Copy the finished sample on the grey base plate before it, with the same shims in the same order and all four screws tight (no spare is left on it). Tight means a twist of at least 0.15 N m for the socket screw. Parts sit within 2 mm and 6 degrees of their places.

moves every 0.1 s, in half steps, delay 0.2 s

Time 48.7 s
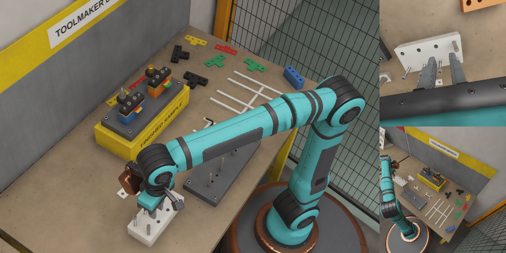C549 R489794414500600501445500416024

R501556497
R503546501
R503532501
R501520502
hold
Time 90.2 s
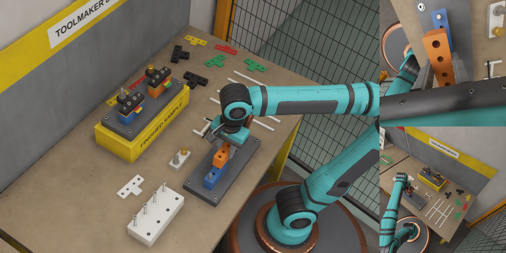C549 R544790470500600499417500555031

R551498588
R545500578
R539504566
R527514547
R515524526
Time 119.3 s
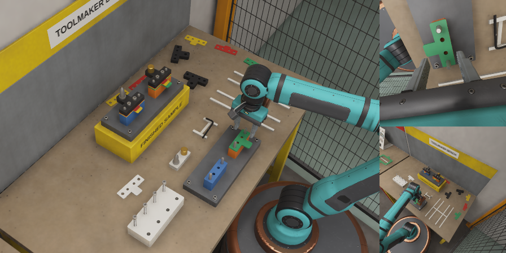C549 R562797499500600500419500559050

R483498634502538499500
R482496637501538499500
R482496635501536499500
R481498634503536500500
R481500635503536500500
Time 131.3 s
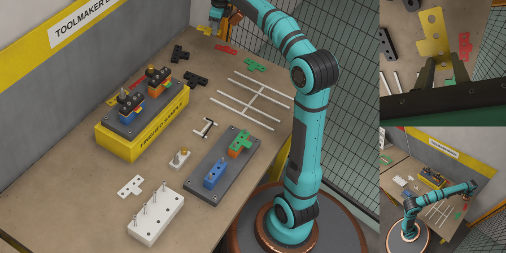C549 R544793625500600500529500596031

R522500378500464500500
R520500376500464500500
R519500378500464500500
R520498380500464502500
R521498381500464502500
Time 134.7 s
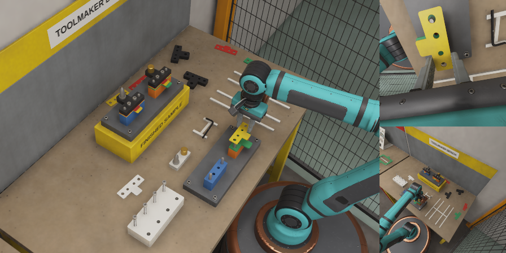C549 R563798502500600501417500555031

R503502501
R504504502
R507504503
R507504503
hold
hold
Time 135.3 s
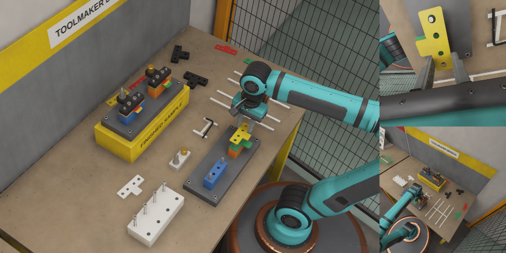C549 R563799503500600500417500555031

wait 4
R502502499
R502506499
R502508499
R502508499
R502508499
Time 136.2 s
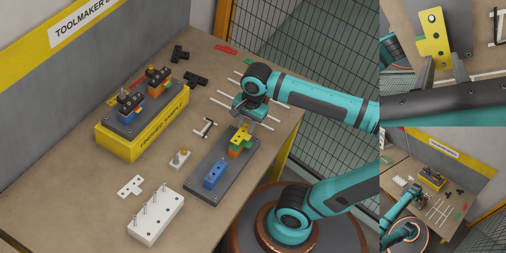C549 R564800503500600501417500555031

R500506500
R500506500
R500506500
R500508500
R500508500
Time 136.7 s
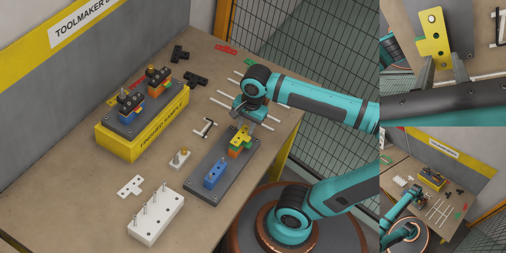C549 R564802503500600501417500555031

R500508500
R503506501
R503504501
R502504499
R502506499
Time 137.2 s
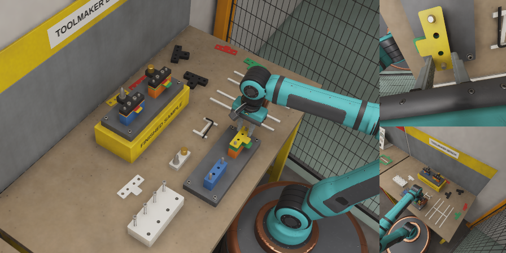C549 R564804503500600500417500555031

R502508499
R499508498
R499508498
R499508498
R500508500
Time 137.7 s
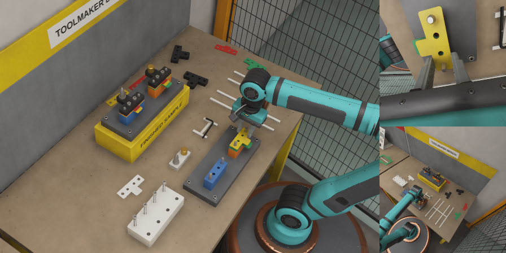C549 R564806503500600501417500555031

R500506500
R503506501
R500498500
hold
R500498500
hold
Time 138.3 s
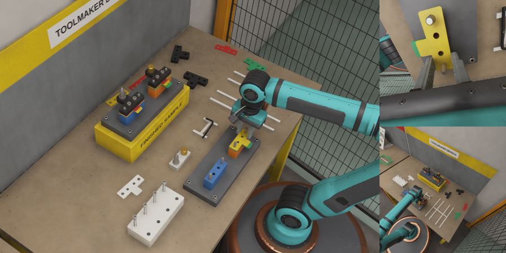C549 R564807503500600501417500555031

hold
hold
R502498499500500500515
hold
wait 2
R500500500
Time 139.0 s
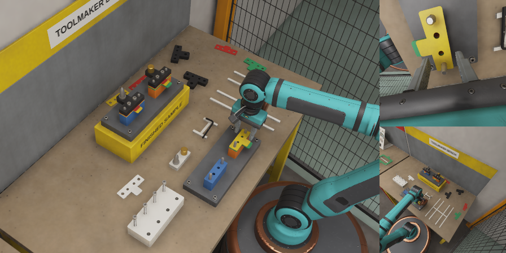C549 R564807503500600501417500555046

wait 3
R502488499500500500512
R502474499
R502454499
R501442504500498500500
R500442526500490500500
R499450553500480500500
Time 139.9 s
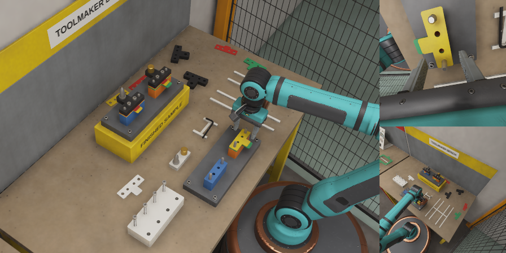C549 R564804502500600501417500555058

R499468581500470500500
R499482598500464500500
R499494606500462500500
R497500611502460499500
R496500613502460499500
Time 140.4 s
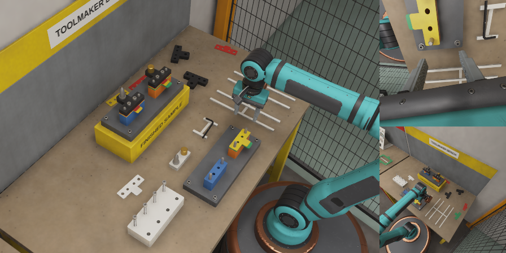C549 R564794515500600500409500541058

R496500614502460499500
R495500613502460500500
R496502611502460500500
R497502609502460500500
R498500610502460500500
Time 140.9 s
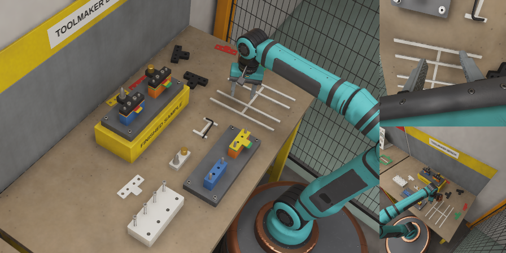C549 R563794539500600499401500512058

R497500612502460500500
R496498612502460500500
R497496613502460500500
R499494612502460500500
R500496610502460501500
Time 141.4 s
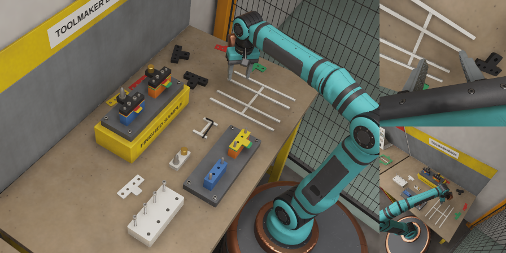C549 R562794564500600500402500481058

R499498607502460501500
R498498609502460501500
R496496611502460501500
R496498610501460498500
R496498607501460498500
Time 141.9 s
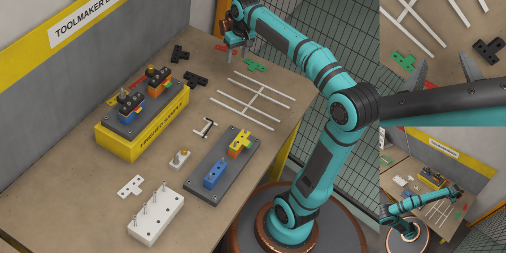C549 R561794589499600500412499452058

R498498608501460498500
R499496608502460501500
R499498609501460501500
R499502608501460501500
R497504606502462499500
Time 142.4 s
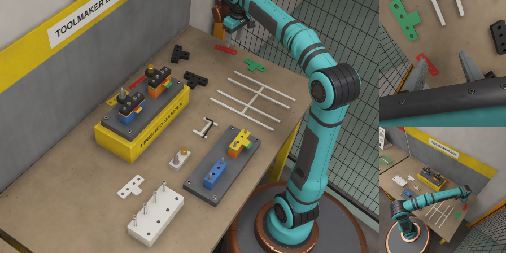C549 R560794614500600500432499427058

R499510600502464499500
R496534576502472499500
R497560548501480502500
R497572521
R498572510
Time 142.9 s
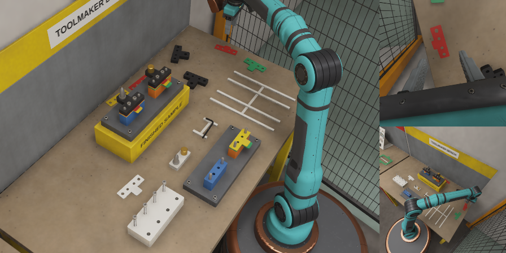C549 R559796637500600500455500411058

R499558503
R502548499
R503532497
R503520497
R501508497
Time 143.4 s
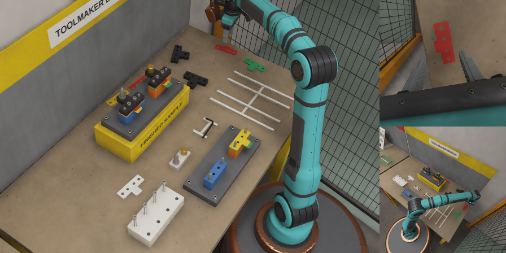C549 R559811640499600500459499409058

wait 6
R501496497
hold
hold
R502504495500500500495
R504512494
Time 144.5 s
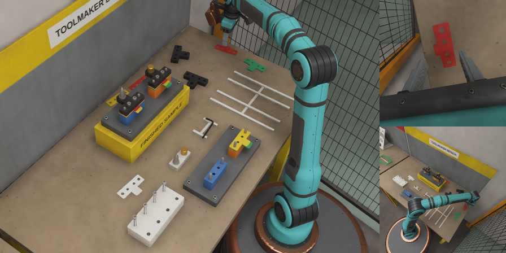C549 R559814640499600500459500409058

R503524492
R505530491
R504530494
R504528494
R502520495
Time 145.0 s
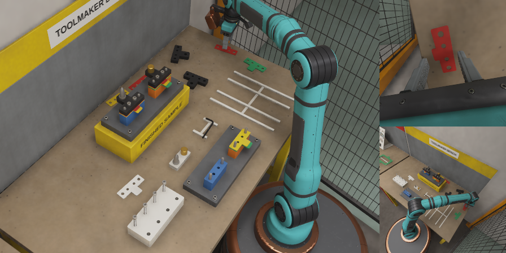C549 R560819639499600500459499409053

R502512495
hold
R501500497
hold
hold
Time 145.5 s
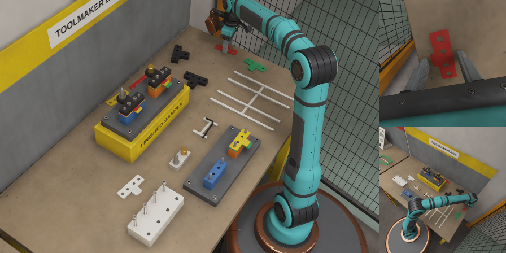C549 R560823638499600500459499409053

R500498500
R498500501
R497502503
R499502503
R500502500
R501502497
R501502497
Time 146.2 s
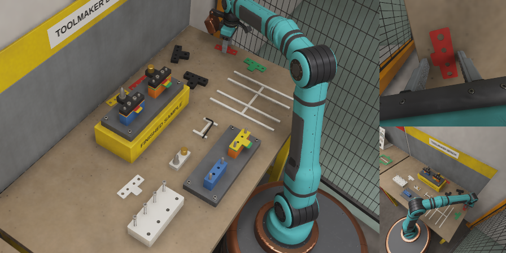C549 R559824639499600500459499409053

R501502497
R499502498499500498500
R501502497
R501502497
R501502497
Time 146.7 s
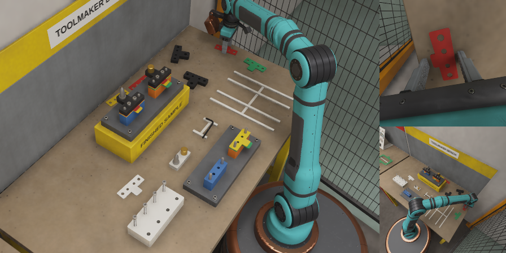C549 R559825639499600500459499409053

R501496497
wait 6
R501498497
hold
R501500497
hold
hold
R502500499500500500460
R502500499500500500460
R501502497500500500460
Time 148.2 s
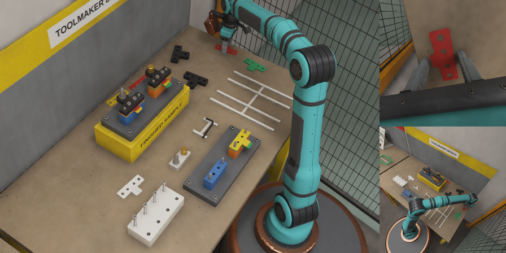C549 R559825639500600500459500409052

R501502497500500500490
R501502497500500500490
R501502497500500500490
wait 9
R501496497
R501492497
R501488497
R499482498
R499482498
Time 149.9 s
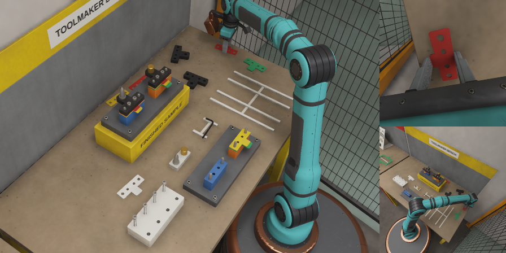C549 R559825639500600500459499409041

R499482498
R501484497
R501484497
R501486497
R501486497
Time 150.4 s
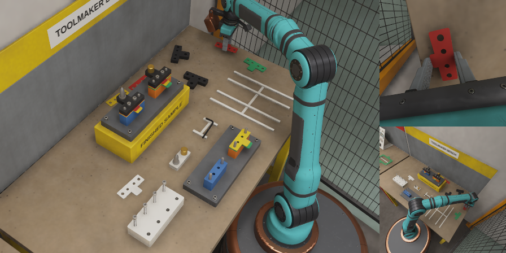C549 R559822639500600500459500409041

hold
hold
hold
R502484495
R502472490
R502454486
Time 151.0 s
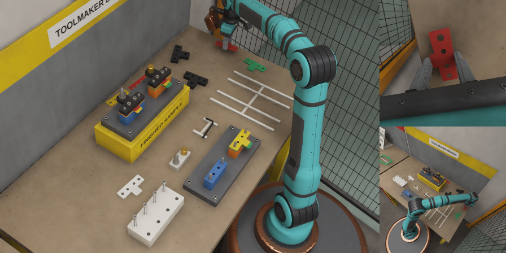C549 R559820639500600500459500409041

R502442481
R501426478
R501416473
R503414463500504500500
R504420452500510500500
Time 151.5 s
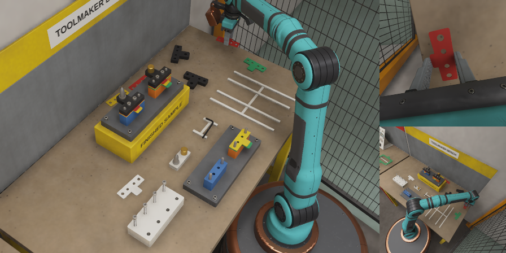C549 R559811637500600500459500409041

R503440430500518500500
R502464412500526500500
R504484403500530500500
R504492403500534500500
R505496404500534500500
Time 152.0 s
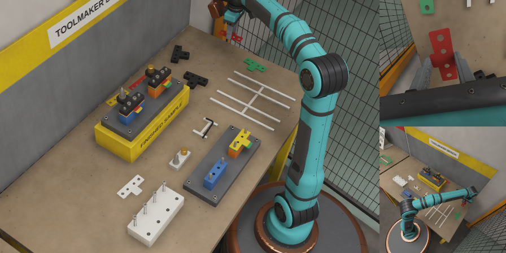C549 R560796625500600500450500413041

R504498403500534500500
R503498402498534501500
R500496401499534501500
R500494401500534500500
R503492401500534500500
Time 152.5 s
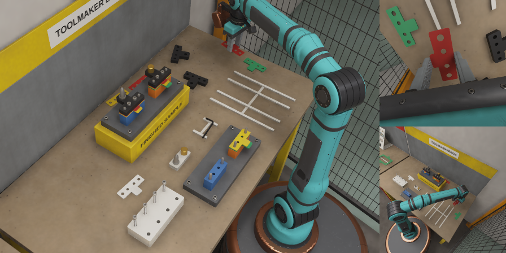C549 R561796604500600500429500429041

R502494402500534500500
R502498405499534502500
R502498408499534502500
R502496409500534500500
R502496407500534500500
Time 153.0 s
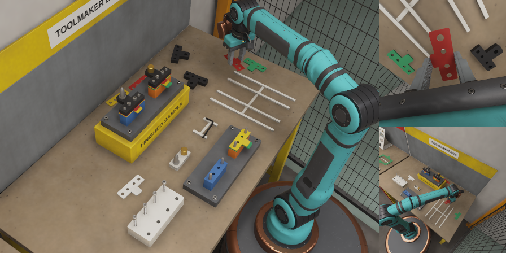C549 R561795582500600501413500450041

R502498407500534500500
R502500404497534501500
R501498406497534501500
R499496407500532500500
R498494408500532500500
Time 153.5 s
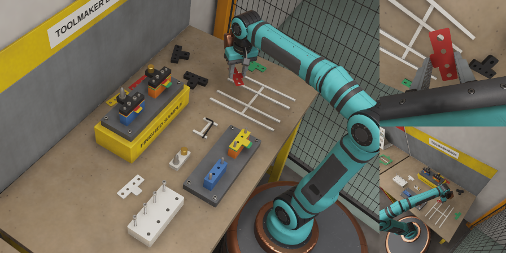C549 R561795562500600501403500475041

R502494405500534500500
R504496404498534502500
R503496404498534502500
R499496406498534500500
R498498406498534500500
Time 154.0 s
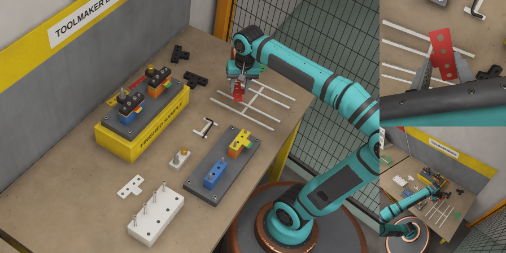C549 R561795541500600501400500501041

R500500407498534500500
R503500406500534502500
R502498407500534500500
R501498406498534501500
R500498405498532501500
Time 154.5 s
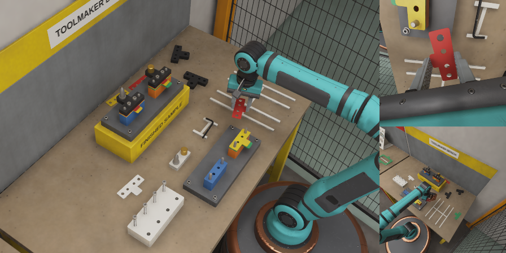C549 R560795520500600501404500527041

R499496412498530501500
R501496425498526501500
R499504446498520501500
R501514465498512501500
R500518481498506501500
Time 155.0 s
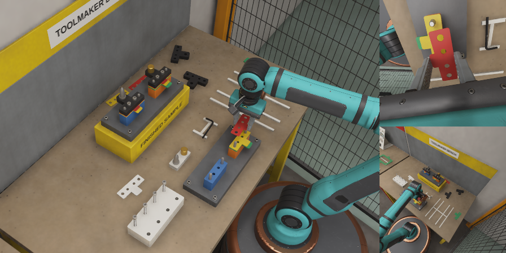C549 R561795501500600502413499550041

R499516491
R498510497
hold
hold
hold
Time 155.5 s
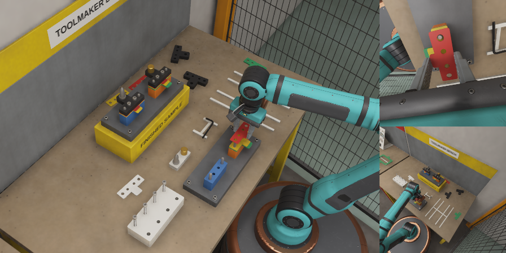C549 R560798496499600501416499555041

hold
hold
R501500502
hold
R501500502
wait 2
R503504498
R503506498
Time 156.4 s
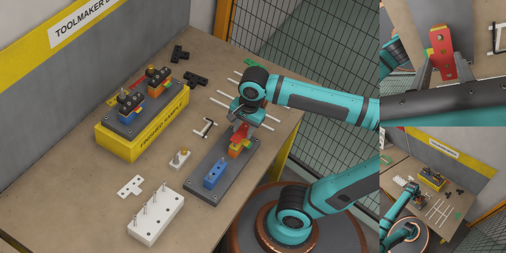C549 R560798496499600501416499554041

R504506500
hold
hold
hold
hold
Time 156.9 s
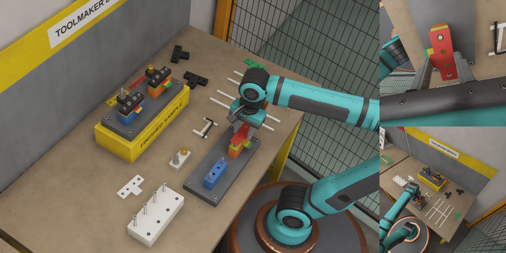C549 R561800496499600501416499554041

hold
R499500498
R499502498
R500504500
R500506500
R500506500
R500506500
R500506500
